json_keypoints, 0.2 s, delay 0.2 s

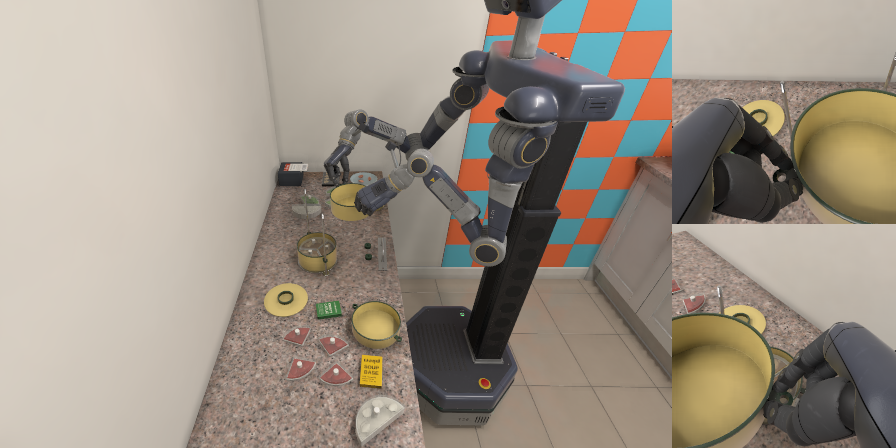R 509 -64 262, -20 42 -89, 90 44 0, 0, tips 17 38 124, 18 57 126, 7 45 62, -10 43 56, -22 42 51. L 437 79 261, 21 -42 -88, -89 -45 0, 0, tips 15 -38 124, 16 -57 125, 7 -46 63, -10 -43 56, -22 -42 51. Base. Camera 474 1012 872, 4 -81 -58, -100 -3 -3
{"right": {"points": [533.4, -114.1, 368.3, 499.9, -68.4, 262.1, 517.8, -59.5, 262.1], "thumb": [17.3, 38.0, 124.2], "index": [18.0, 57.4, 125.8], "middle": [6.6, 45.0, 62.5], "ring": [-10.1, 42.5, 55.8], "little": [-21.7, 42.1, 50.8]}, "left": {"points": [412.2, 130.1, 367.2, 428.1, 74.9, 261.4, 446.0, 83.9, 261.3], "thumb": [15.5, -37.8, 124.3], "index": [15.8, -57.1, 125.4], "middle": [6.7, -45.5, 62.7], "ring": [-10.3, -42.9, 56.1], "little": [-21.8, -41.6, 51.0]}, "base": [0.0, 0.0, 0.000]}

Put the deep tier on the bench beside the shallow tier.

{"right": {"points": [522.1, -76.2, 342.0, 486.8, -31.4, 236.0, 504.4, -21.8, 236.1], "thumb": [14.7, 55.0, 117.3], "index": [19.8, 38.4, 117.6], "middle": [6.6, 45.1, 62.4], "ring": [-10.6, 42.1, 56.3], "little": [-21.0, 41.3, 51.3]}, "left": {"points": [394.9, 163.2, 340.4, 411.9, 108.3, 234.5, 429.6, 117.7, 234.4], "thumb": [14.7, -55.0, 117.9], "index": [18.9, -39.0, 118.3], "middle": [6.7, -44.6, 63.3], "ring": [-10.6, -42.5, 55.6], "little": [-21.2, -41.0, 51.2]}, "base": [0.1, 0.0, 0.000]}
